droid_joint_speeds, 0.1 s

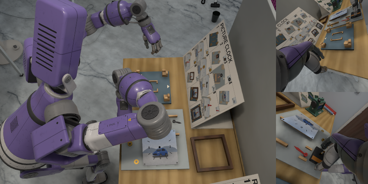R joints 144 19 -112 126 117 -99 -150, 328 -106 42, 0 0 -100, -37 -93 0, 73, tips 15 3 124, 24 91 126, 6 91 125, -10 40 66. L joints 98 49 -45 86 95 -84 -40, 568 211 77, 0 0 -100, -32 95 0, 30, tips 15 -24 124, 21 -69 126, 4 -69 125, -12 -70 122. Torso joints 305. Base. Camera 241 -540 1043, 15 48 -86, 93 -36 -4

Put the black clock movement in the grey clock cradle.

[-0.12, -0.03, -0.09, -0.01, -0.14, 0.07, 0.04, 0.24, 0.000, 0.000, 0.000, 0.000, 0.000, 0.000, 0.000, 0.000, 0.000, 0.000, 0.000, 0.000, -0.01, 0.00, 0.00, 0.00, 0.00, 0.01, -0.01, 0.68, 0.000, 0.000, 0.000, 0.000, 0.000, 0.000, 0.000, 0.000, 0.000, 0.000, 0.000, 0.000, 0.004, 0.000, 0.000, 0.00]
